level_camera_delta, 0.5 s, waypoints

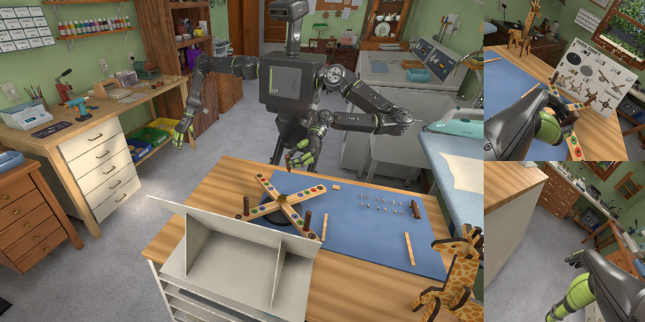R -315 640 1145, 0 100 0, -54 0 -84, 96, tips 15 -12 123, 21 106 124, 4 106 125, -13 107 122, -28 104 102. L 163 499 742, -86 49 -18, -27 -13 95, 13, tips 15 -31 124, 24 -60 125, 7 -59 126, -10 -43 56, -22 -42 51. Base. Camera 1503, -2 56 83, 100 3 0

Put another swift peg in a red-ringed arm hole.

R500500500t500500500 L419508523481518527487t501489497i499504499m499507497r500500500l500500500 B500500500
